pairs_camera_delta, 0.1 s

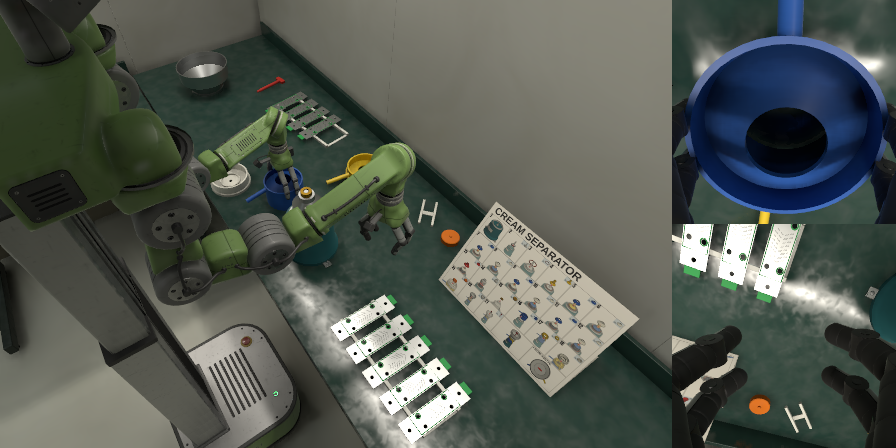R 123 36 1082, 2 64 77, -81 -44 39, 60, tips 18 -38 147, 18 38 147, -18 38 147, -18 -38 147. L -182 -147 1503, 2 64 77, -50 -66 56, 125, tips 19 73 146, 18 -68 147, -18 -68 147, -18 71 146. Base. Camera 1919, -2 -64 -77

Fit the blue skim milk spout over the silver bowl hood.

R: position x=+0 y=+0 z=+0 grip=-1 thumb thumb_x=+0 thumb_y=+0 thumb_z=+0 index index_x=+0 index_y=+0 index_z=+0 middle middle_x=+0 middle_y=+0 middle_z=+0 ring ring_x=+0 ring_y=+0 ring_z=+0 | L: position x=-1 y=-11 z=-13 grip=-15 thumb thumb_x=+0 thumb_y=-15 thumb_z=+4 index index_x=+0 index_y=+31 index_z=+4 middle middle_x=+0 middle_y=+30 middle_z=+4 ring ring_x=+0 ring_y=-35 ring_z=+5 | base forward=+0 left=+0 turn_left=+0.0
